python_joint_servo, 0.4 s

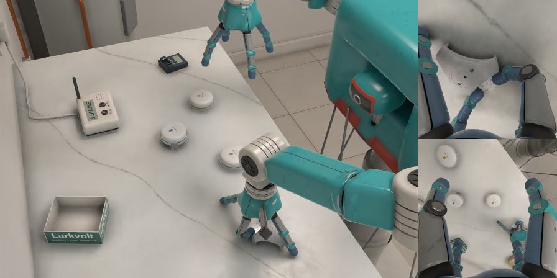R joints 97 43 -49 98 107 -115 -8, 401 -121 252, 0 0 -100, 0 100 0, 126, tips 0 -73 123, 72 0 123, 0 72 123, -72 0 123. L joints 96 45 -96 99 -80 70 97, 454 136 -1, -1 0 -100, 90 44 -1, 21, tips 0 18 110, 93 0 112, 0 -17 110, -94 0 111. Torso joints 429. Camera 741 640 811, -24 -67 -70, -94 34 0
right.servo_j([1.692, 0.752, -0.848, 1.709, 1.873, -2.011, -0.147])
right.gripper.move(0.126)
right.move_thumb(0.000, -0.073, 0.123)
right.move_index(0.072, 0.000, 0.123)
right.move_middle(0.000, 0.072, 0.123)
right.move_ring(-0.072, 0.000, 0.123)
left.servo_j([1.679, 0.781, -1.677, 1.728, -1.405, 1.215, 1.686])
left.gripper.move(0.021)
left.move_thumb(0.000, 0.018, 0.110)
left.move_index(0.093, 0.000, 0.112)
left.move_middle(0.000, -0.017, 0.110)
left.move_ring(-0.094, 0.000, 0.111)
torso.move(0.429)

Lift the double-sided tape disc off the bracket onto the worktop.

right.servo_j([1.693, 0.752, -0.847, 1.708, 1.874, -2.011, -0.147])
left.servo_j([1.706, 0.802, -1.660, 1.739, -1.372, 1.244, 1.709])
left.gripper.move(0.006)
left.move_thumb(0.000, 0.016, 0.110)
left.move_index(0.088, 0.000, 0.115)
left.move_middle(0.000, -0.015, 0.110)
left.move_ring(-0.087, 0.000, 0.115)
